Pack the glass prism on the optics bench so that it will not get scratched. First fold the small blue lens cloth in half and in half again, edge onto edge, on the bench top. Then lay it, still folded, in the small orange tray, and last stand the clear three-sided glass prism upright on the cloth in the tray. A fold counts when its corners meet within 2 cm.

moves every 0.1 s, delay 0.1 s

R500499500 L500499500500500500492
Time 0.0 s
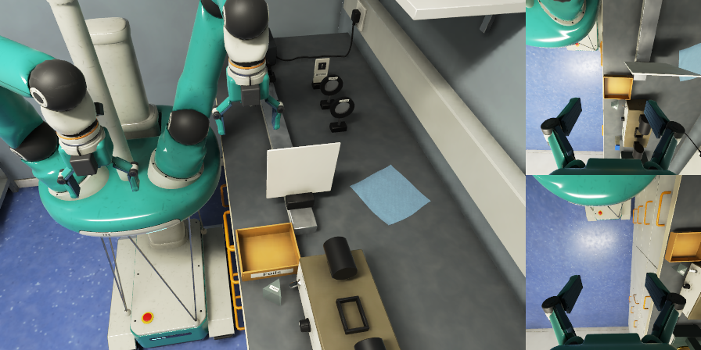C548 R427639365500600500599500516096e367589403 L493627396500600500599500516096e478589463

L506501505500502500500
L514505513500506500485
L524509523500510500500
L533512531500513500484
L538514535500514500500
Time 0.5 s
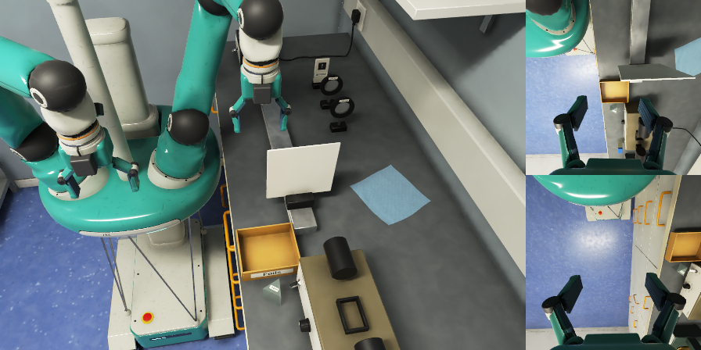C548 R427639365500600500599500516096e367589402 L501631403499600500600501505079e475589466

L540515536500515499489
L541516535500516499500
L541518532500517499490
L542522528501517499500
L544525524501517499490
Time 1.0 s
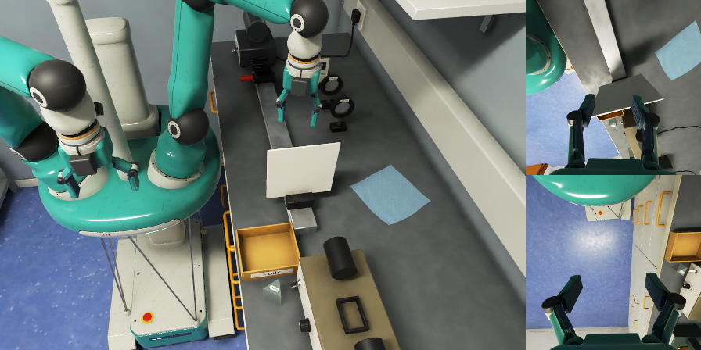C548 R427639365500600500599500516096e367589402 L522640421499600499597501477057e465586464

L544529519501517499500
L544532514500517499490
L543534509500517499500
L542536503500517499490
L540538498500517498500
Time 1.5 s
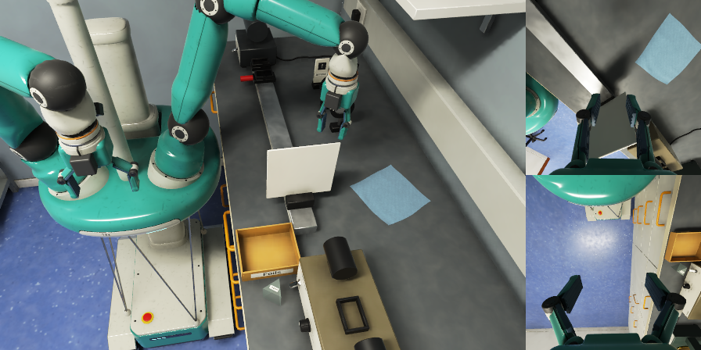C548 R427639365500600500599500516096e367589402 L545657429499600500585501448041e476587452

L539540495500516498490
L539540494500516499500
L539540494500516499490
L527532490500516499500
L506519484500518499496
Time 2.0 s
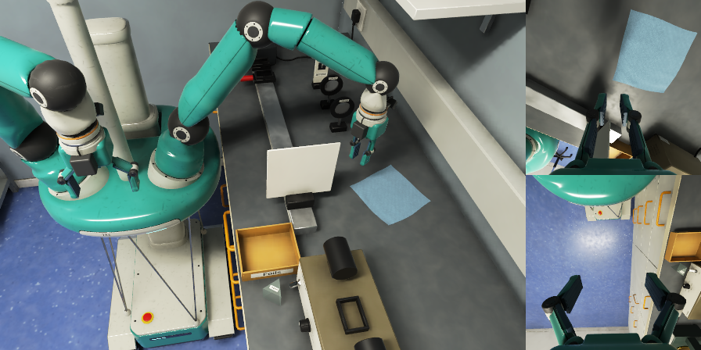C548 R428639365500600500599500516096e367589403 L566679426499600500564500423019e500599445

L496511485500515499500
L498511493500509499500
L503511500500504500500
R501499501 L503507502
hold
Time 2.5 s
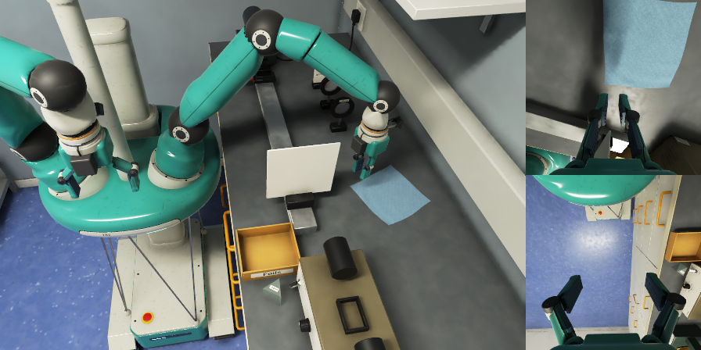C548 R427639365500600500599500516096e367589402 L566685422499600500551500414018e502601443

hold
hold
hold
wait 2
L500498501
hold
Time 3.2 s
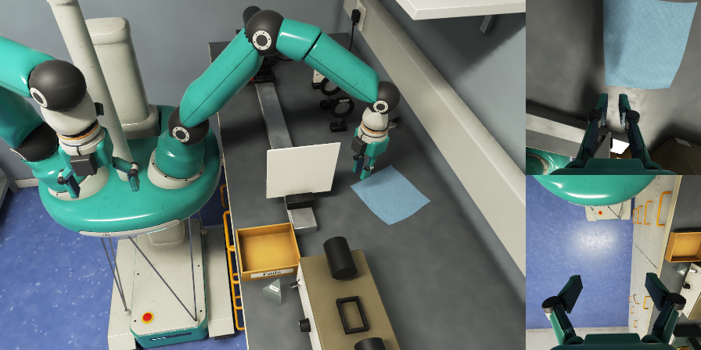C548 R427639365500600500599500516096e367589403 L566685422500600500551500414018e502601443

hold
L500500501500501500497
L499509502500501500497
L498519504500501500496
L498527506
L498529506
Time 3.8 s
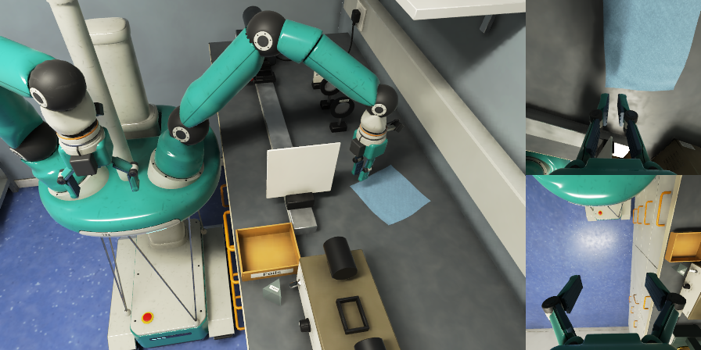C548 R427639365500600500599500516096e367589403 L566689423500600500550500414014e503602443

L498526504
L499520502
L500514501
L500509501
L500504500
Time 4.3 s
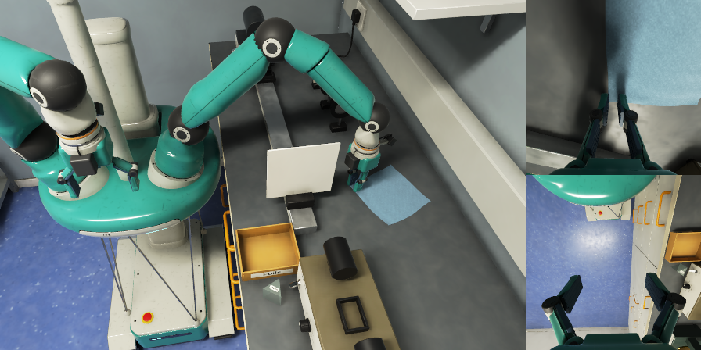C548 R427639365500600500599500516096e367589403 L565702425500600500550500414014e507605443

hold
hold
L500504500500500500493
L501504499500500500493
L501504498500500501493
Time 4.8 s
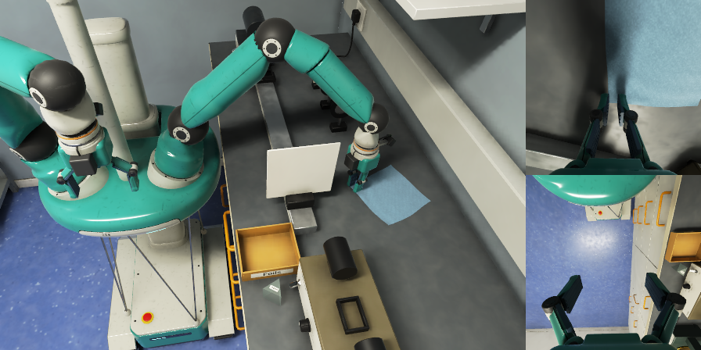C548 R427639365500600500599500516096e367589403 L565702425501600500550499414013e507605443

L501503497500500501495
L502498497
L504492497
L505487497
L505486497500500500495
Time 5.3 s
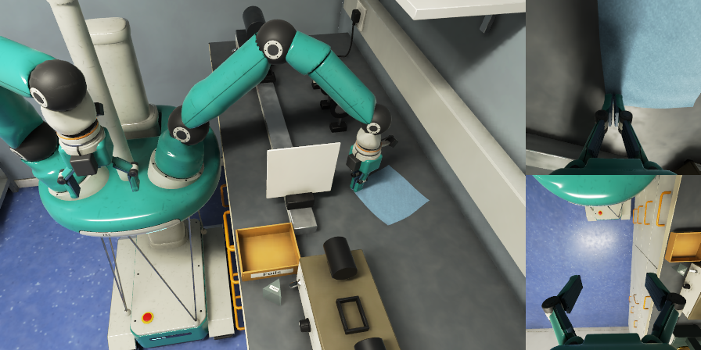C548 R427639365500600500599500516096e367589403 L566701423500600500550500414001e508606442

L503491499
hold
hold
hold
L496501503500500500514
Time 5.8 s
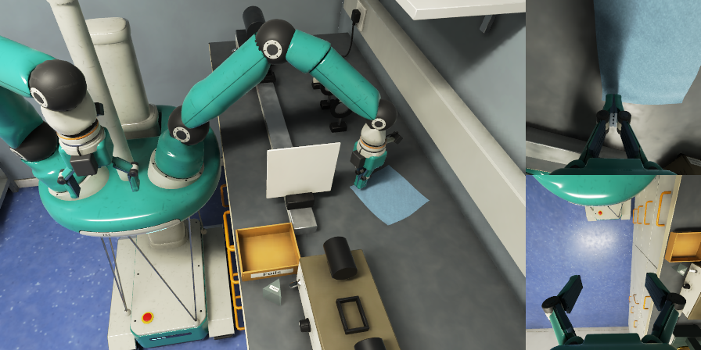C548 R427639365500600500599500516096e367589403 L568698423500600500550500414000e508605442

L493504505500499500500
L494506504
L497507502
L499507501
L500506500
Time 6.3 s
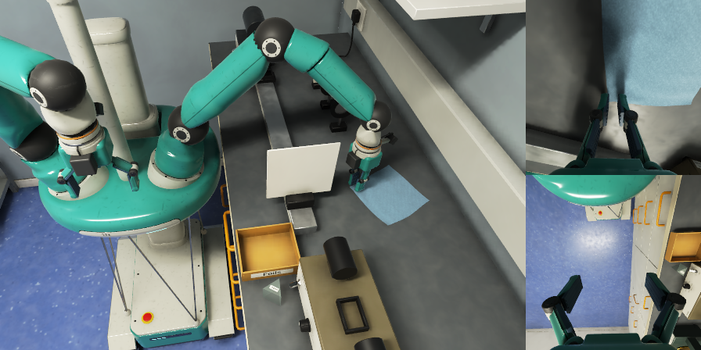C548 R427639365500600500599500516096e367589403 L566701424500600500551500414014e507605443

L500504500
hold
hold
hold
L500502499500500500493
L500502499500500500493
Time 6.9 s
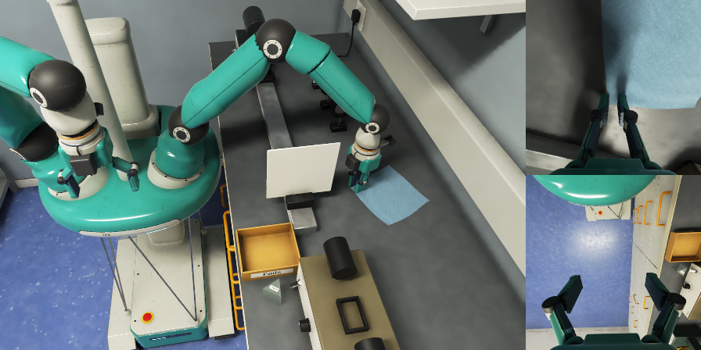C548 R427639365500600500599500516096e367589403 L566702424500600500551500414014e508605443

L501502498500500500493
L501500498
L503495497500500501495
L505490497
L505487497
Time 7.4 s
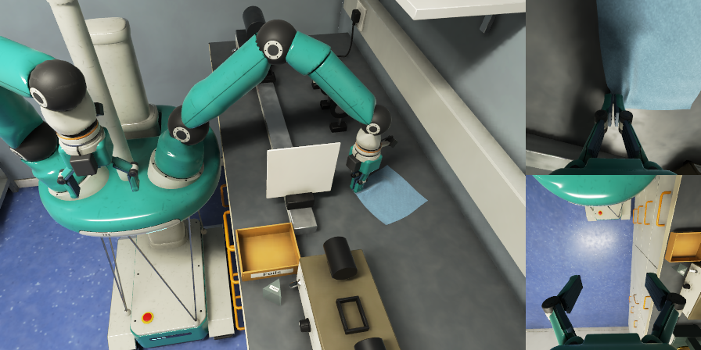C548 R427639365500600500599500516096e367589403 L566702423500600500551500414000e508606442

L504487498
L503491499
hold
L500499500
hold
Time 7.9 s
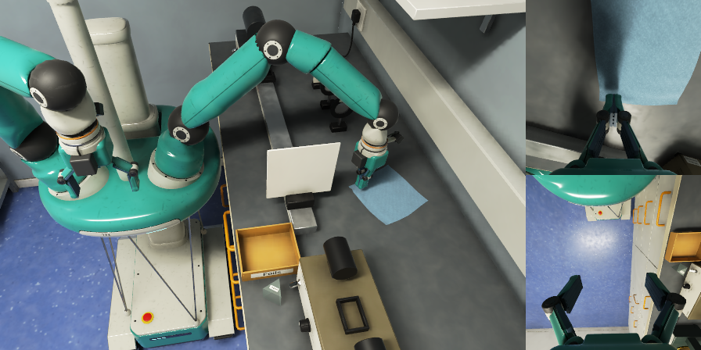C548 R427639365500600500599500516096e367589403 L568697422500600500551500414000e508606442

L499499500500500500522
L495502502
L491505504500501500500
L493507503
L497507502
L499508501
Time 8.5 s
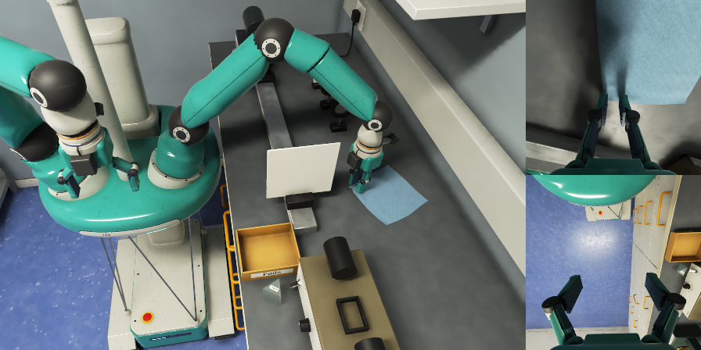C548 R427639365500600500599500516096e367589403 L566699423500600500550500414022e507605442

L500507500
L500504500
L500501500500500500493
hold
L501501499500500500490
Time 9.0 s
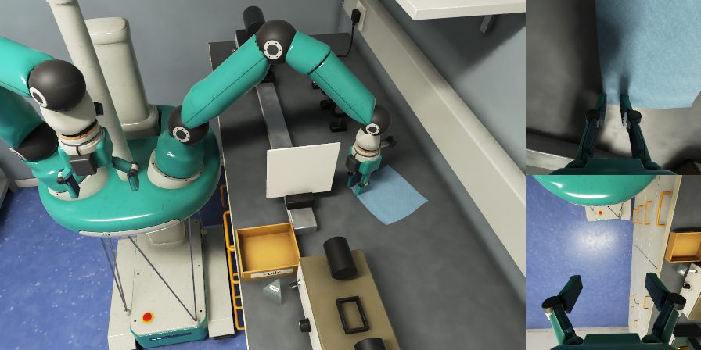C548 R427639365500600500599500516096e367589403 L566702423500600500550500414021e508606442

L501501499500500500491
L501501498500500500495
hold
L501501499
L501501498
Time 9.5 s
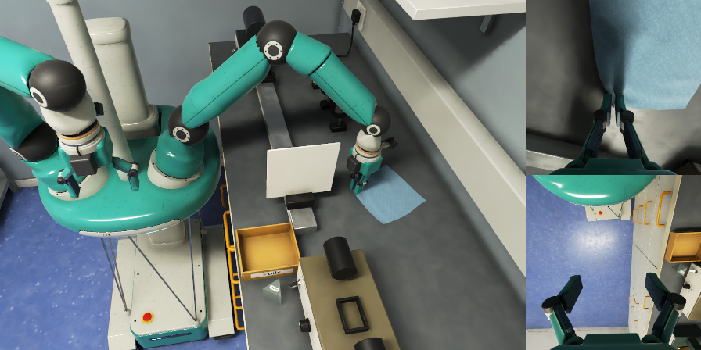C548 R427639365500600500599500516096e367589403 L566702422500600500550500414005e508606442

hold
L501501499
L501500499
L502495498
L504490498
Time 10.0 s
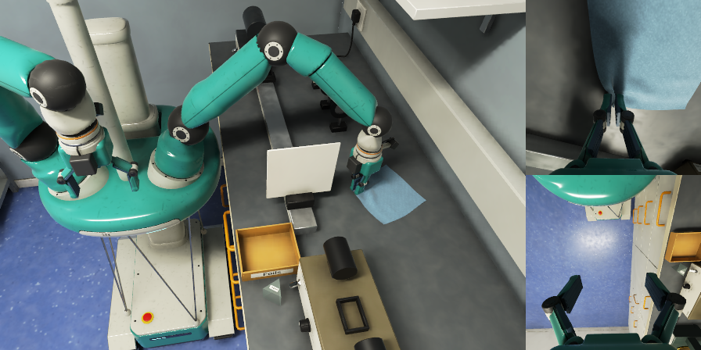C548 R427639365500600500599500516096e367589403 L566702422500600500550500414005e508606442

L505486498
L505486498
L503491498
hold
hold
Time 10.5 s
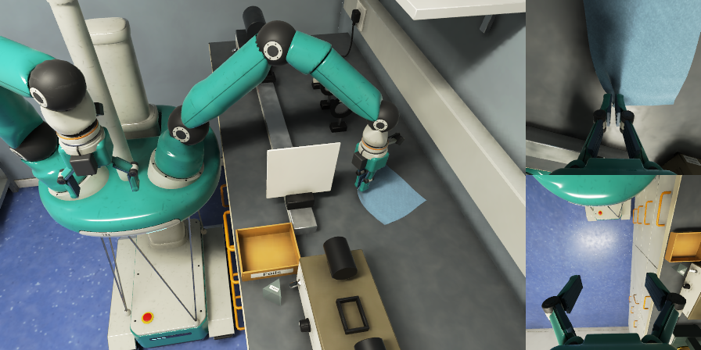C548 R427639365500600500599500516096e367589403 L569697421500600500550500414005e508606441

hold
L507493499
L516487496500499500500
L523484492
L524485488
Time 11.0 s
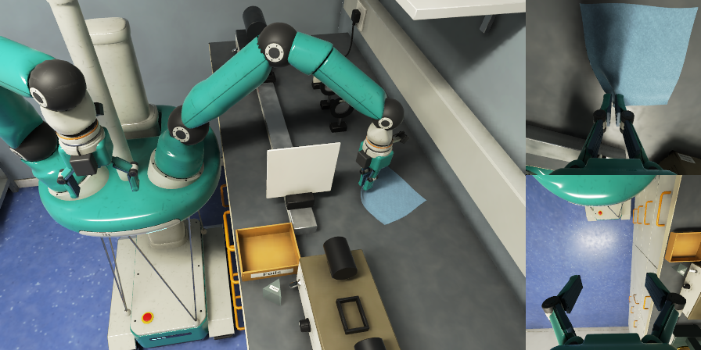C548 R427639365500600500599500516096e367589403 L572695420500600500551500414005e509607441

L522490482
L519496477
L512503473
L506509473
L500512477
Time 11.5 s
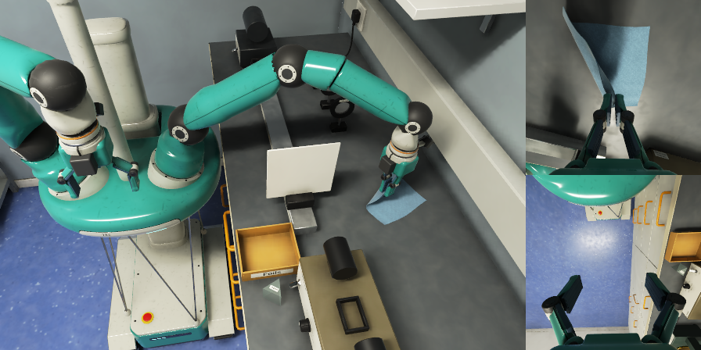C548 R427639365500600500599500516096e367589403 L582691409500600500551500414005e517616434

L498510483
L498506489
L499502495
hold
L500500500
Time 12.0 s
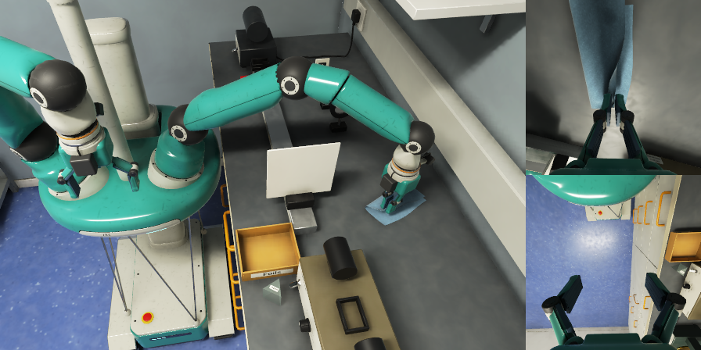C548 R427639365500600500599500516096e367589403 L582696401500600500551500414005e518620430

hold
L500499500
hold
L499499499
L498503493
L498508487
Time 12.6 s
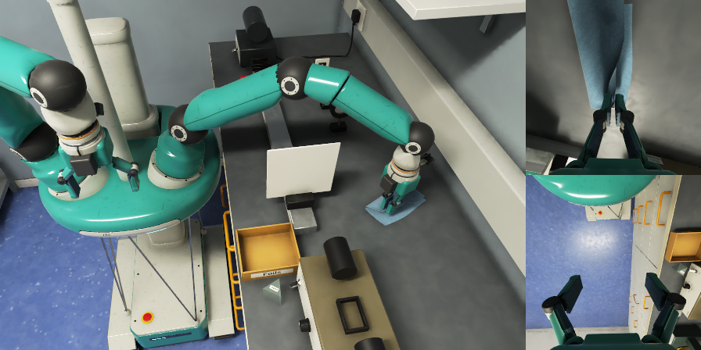C548 R427639365500600500599500516096e367589403 L582696401500600500551500414005e518620430

L499511487
L500511491500500500508
L500506496
L500500498500500500511
hold
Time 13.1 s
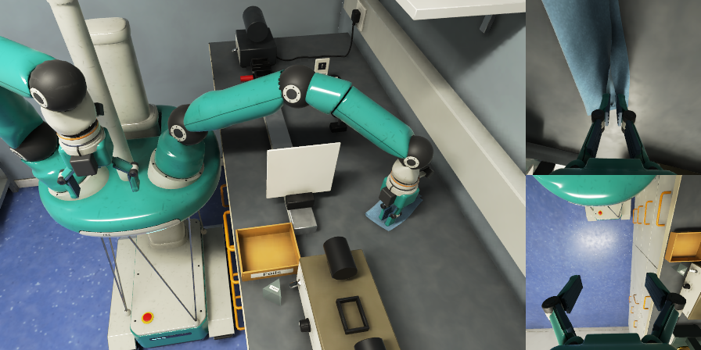C548 R427639365500600500599500516096e367589403 L581701396500600500551500414013e520623427

L500497500
hold
L501498500
hold
hold
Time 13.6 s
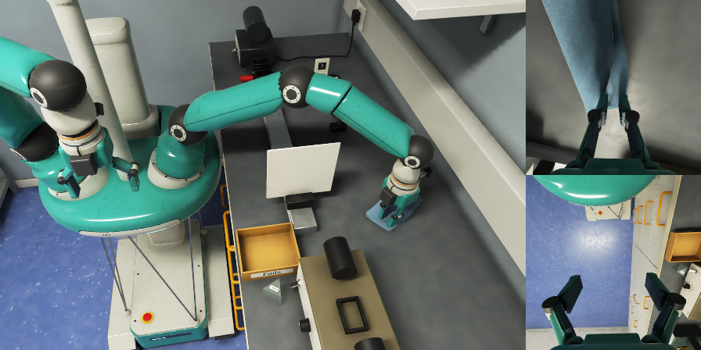C548 R427639365500600500599500516096e367589403 L581701395500600500551500414018e520623426

L500495501500492500500
L501490501500483500503
L503485502500474500500
L505483502500467500500
L506483505500464500500
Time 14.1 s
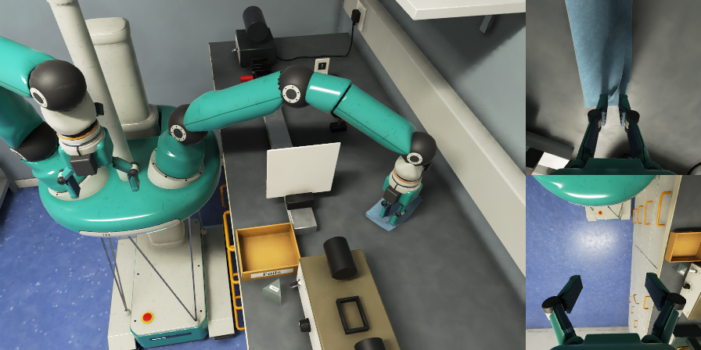C548 R427639365500600500599500516096e367589403 L582697395500600500569500428019e519623426

L507485507500464500500
L508487510500464500500
L509489512500463500503
L510491514500463500500
L511492514500464500500
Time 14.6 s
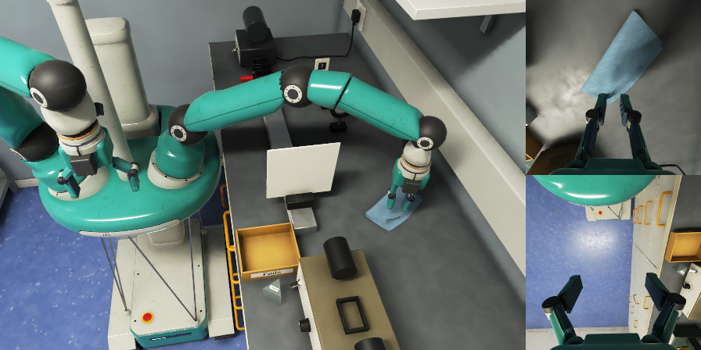C548 R427639365500600500599500516096e367589403 L586690399500600500599500486024e520624428

L511493514500464500500
L510493514500465500500
L508494512500473500500
L506495508501482500503
L504497505501489500500
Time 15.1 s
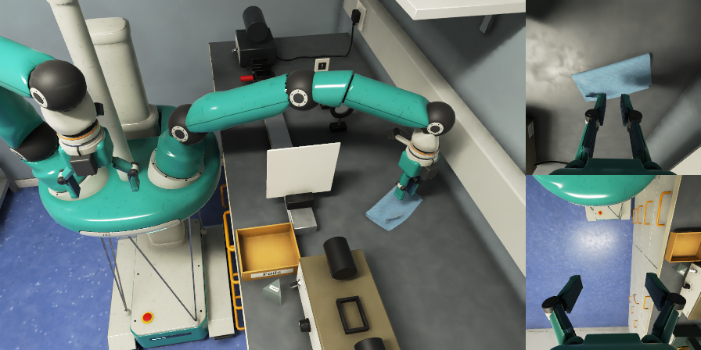C548 R427639365500600500599500516096e367589403 L591687406500600499589500546024e523628430

L502498502500495500500
L500499501
L499499501500500500500
hold
L500499500
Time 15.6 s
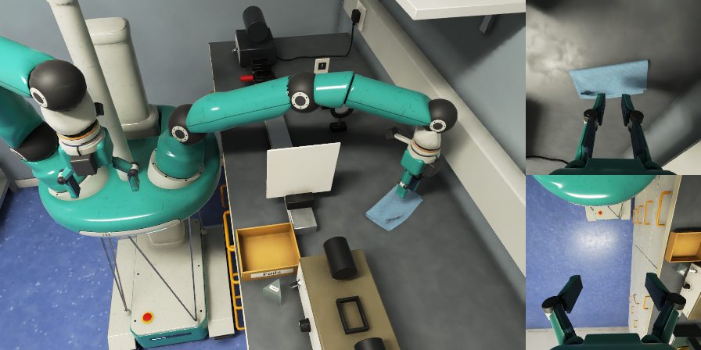C548 R427639365500600500599500516096e367589403 L592686408500600500583500555027e524629430

hold
hold
L497500499500507500495
L494501497500515499491
L491501495500523499500
L489501495499529498493
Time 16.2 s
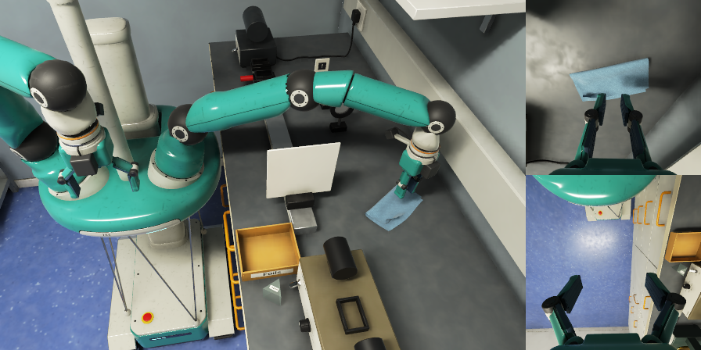C548 R427639365500600500599500516096e367589403 L591687407501600500590499543018e522625430

L488502494499533498500
L487503494500534498496
L487503493500533498500
L487503493500533498500
L487502494500534499500
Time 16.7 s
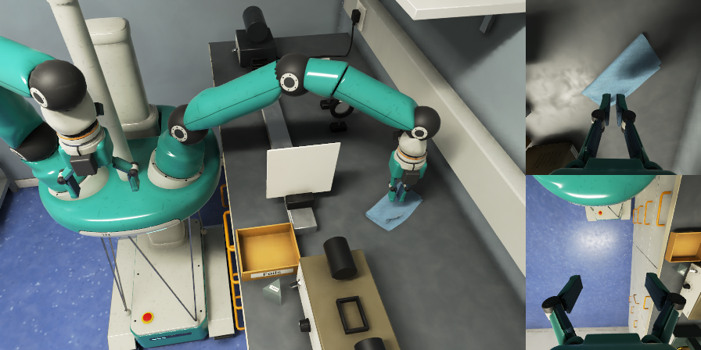C548 R427639365500600500599500516096e367589402 L584689403504600498599496484009e516616432

L487503494500534499491
L488504494499533498500
L490504494499530498500
L493507496500520499500
L496510497500510500500
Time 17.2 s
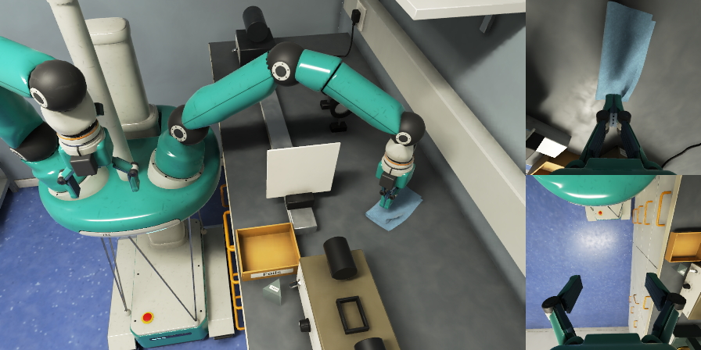C548 R427639365500600500599500516096e367589402 L579691400505600495576493435000e513613433

L499509498
L500504499
L500500500500500500500
hold
hold
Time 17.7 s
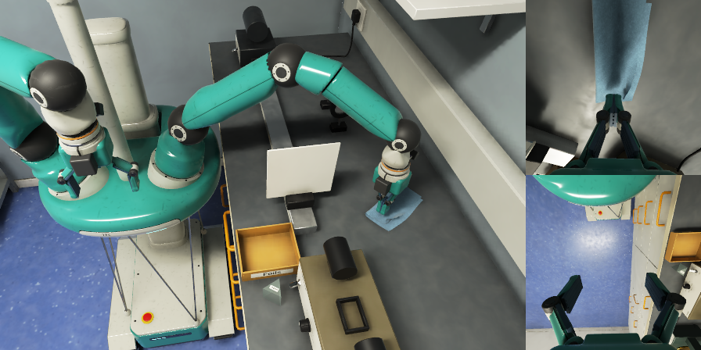C548 R427639365500600500599500516096e367589403 L578695399505600495569493428000e514613432

L500506500
L500513501
L501514501
L501510501
L500508501
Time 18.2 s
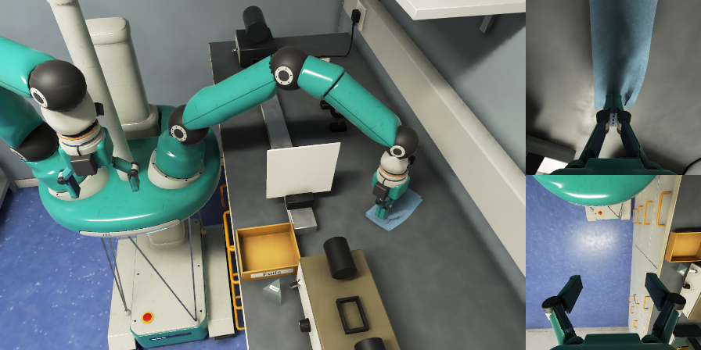C548 R427639365500600500599500516096e367589403 L578700399505600495569493428000e515615432

L499507501500500500510
L500503500500500500509
L501500499500500500516
L502499497
L503500497500500500518
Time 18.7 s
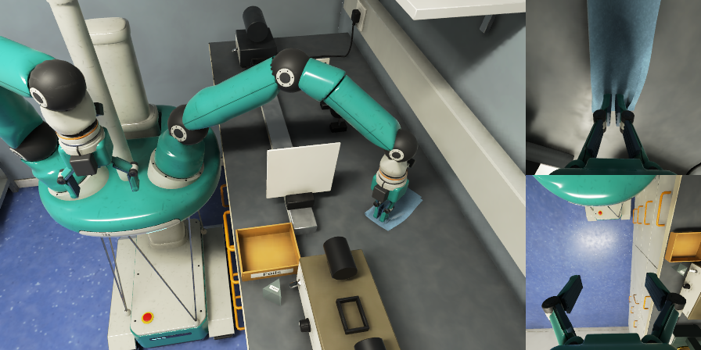C548 R427639365500600500599500516096e367589403 L578702399505600495570493428013e516616431

L503500497
L503500498500500500507
L503500497
L503500497
L502500498
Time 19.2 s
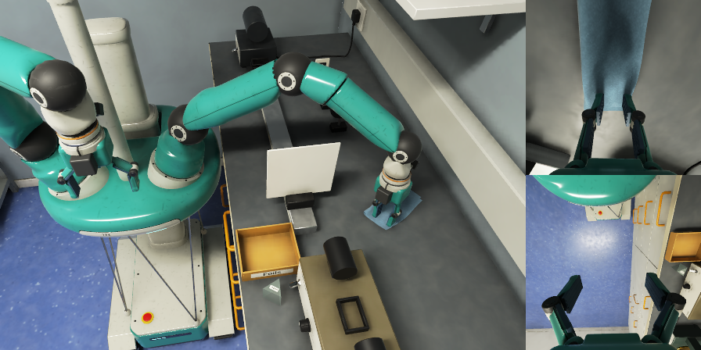C548 R427639365500600500599500516096e367589403 L580702397505600495569493428030e517618430

L502500498500500500500
L502501498503500503500
L501501499505500505500
hold
L500499500501500501500
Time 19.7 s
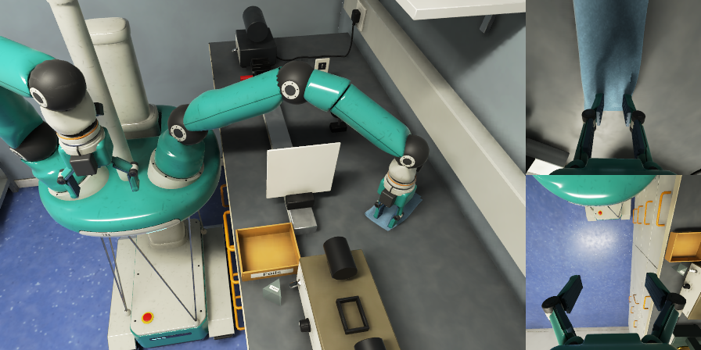C548 R427639365500600500599500516096e367589403 L581702396500600499570499428030e519621428

L500492501
L501485501
L503479503
L505480505
L505486505
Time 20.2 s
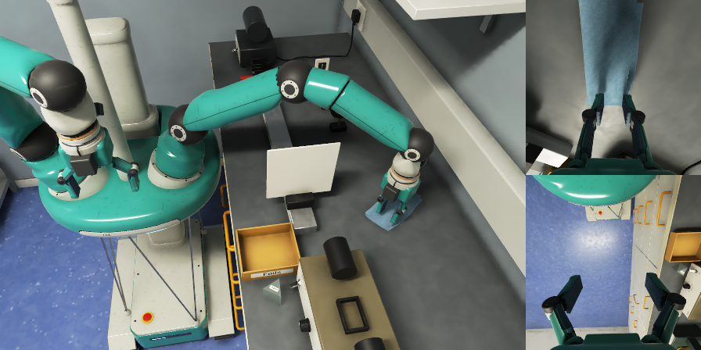C548 R427639365500600500599500516096e367589403 L581696397500600500570500428030e518621428

L502493503
hold
L500498500
hold
hold
L501498502500492500500
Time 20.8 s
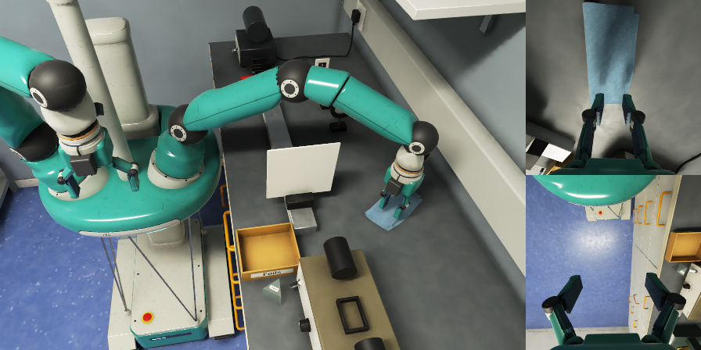C548 R427639365500600500599500516096e367589403 L582694398500600500570500428030e518621428

L503496503500484500500
L505495505500475500500
L505495507500469500497
L506495507500465500500
L506494507500465500500
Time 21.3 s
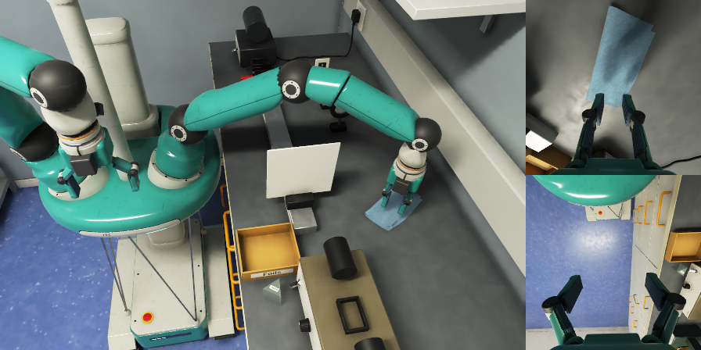C548 R427639365500600500599500516096e367589403 L584692400500600500590500456030e519621429

L506494507500465500500
L506494506500465500500
L506494506500465500500
L506494507500464500500
L506494507500465500500
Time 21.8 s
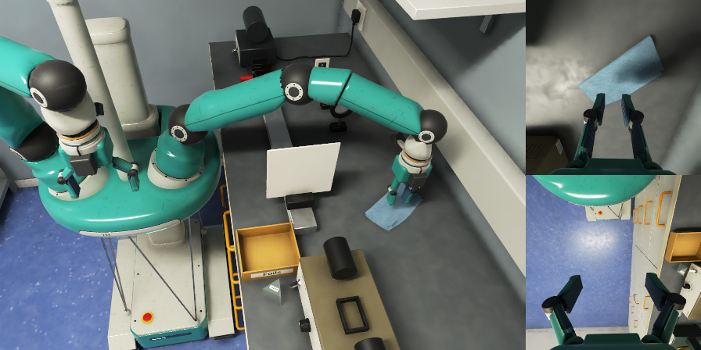C548 R427639365500600500599500516096e367589403 L587690403500600500598500519027e521623429

L506495507500467500500
L505496505500474500500
L503497503500482500500
L501497502500490500500
L501497502500495500500
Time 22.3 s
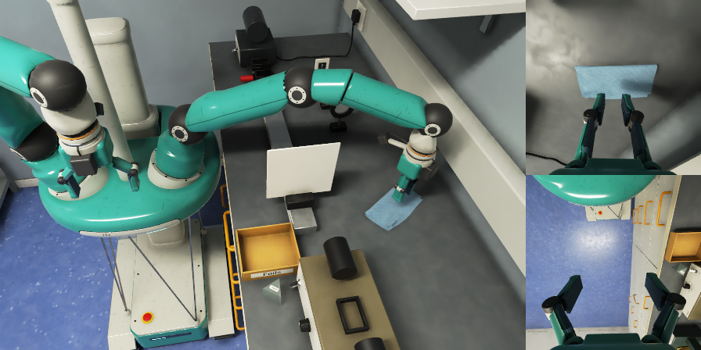C548 R427639365500600500599500516096e367589403 L590688406500600500575500566027e522626430

hold
hold
hold
L495507506500500500492
L491514513500500500485
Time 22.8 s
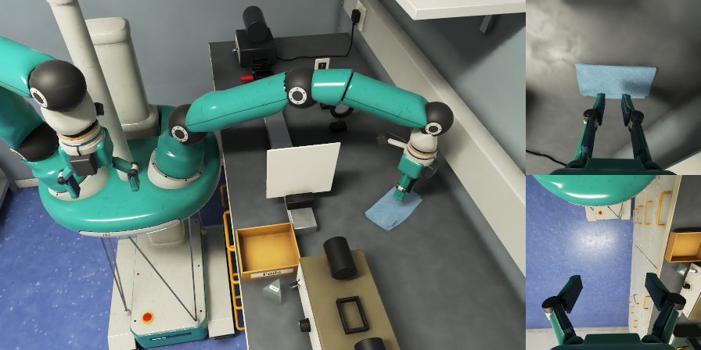C548 R427639365500600500599500516096e367589403 L590688407500600500572500569027e522625431

L488520518500499500500
L487522519
L491522513
L496518506
L499514501
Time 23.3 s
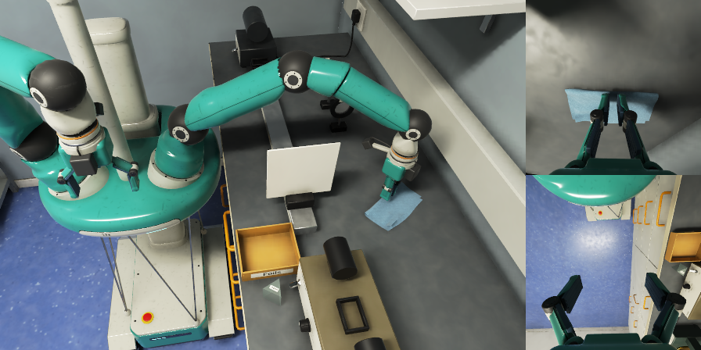C548 R427639365500600500599500516096e367589402 L585700414500600500572500570012e519620435

L500510501
hold
L500500500500500500505
L501494499
L504488497500500500511
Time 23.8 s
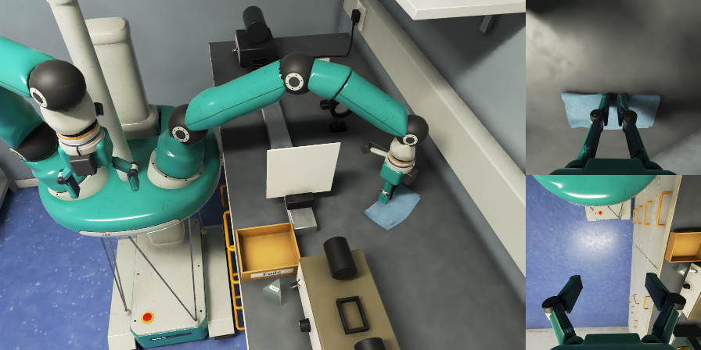C548 R427639365500600500599500516096e367589403 L585702414500600500572500570014e520621435

L509488491
L512495487500500500503
L511503488
L508507491
L504508496
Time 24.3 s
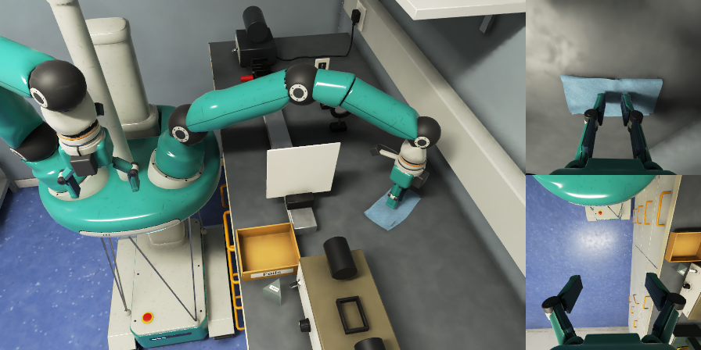C548 R427639365500600500599500516096e367589403 L590701409500600500572500570026e523627432

L502507499
L501504500
L501502500500500500490
hold
L501502499500500500490
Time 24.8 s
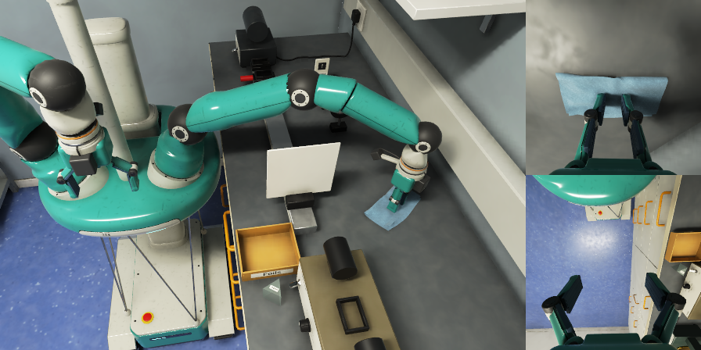C548 R427639365500600500599500516096e367589403 L590702408500600500572500570026e524628431

hold
L501502499
L502502499
L502502499500500500490
L501502500500500500492
